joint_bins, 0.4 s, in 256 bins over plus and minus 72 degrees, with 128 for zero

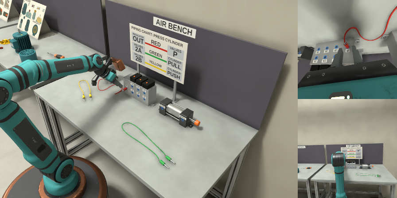R joints -26 -20 128 -28 43 33, 533 146 84, 59 -7 -80, -9 98 -16, 29. Camera -26 -980 893, 46 66 -59, 83 -56 1

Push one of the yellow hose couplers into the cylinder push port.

109 135 122 116 163 195 66
